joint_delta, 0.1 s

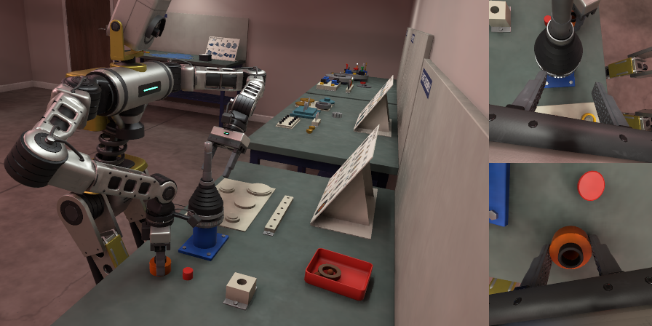R joints 73 66 -111 125 -119 66 37, 296 -258 21, 0 0 -100, 50 -87 0, 53. L joints 90 34 -97 115 -76 51 -30, 340 -26 203, -14 -58 -80, -97 25 0, 66. Torso joints 411. Base. Camera 745 -1009 632, -29 89 -35, 94 33 7

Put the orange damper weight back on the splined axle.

R499499499499499499501490 L529509440567404514622500 B500500500
